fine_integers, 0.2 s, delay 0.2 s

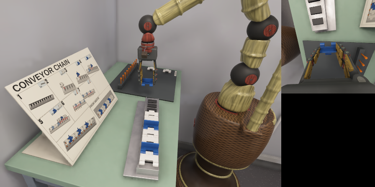R 504 145 104, -8 -3 -100, 98 15 -8, 57. Camera 310 915 485, 24 -83 -51, -95 -32 6
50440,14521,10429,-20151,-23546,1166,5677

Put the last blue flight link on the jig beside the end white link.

46230,25347,11131,-19211,-23626,1777,4403
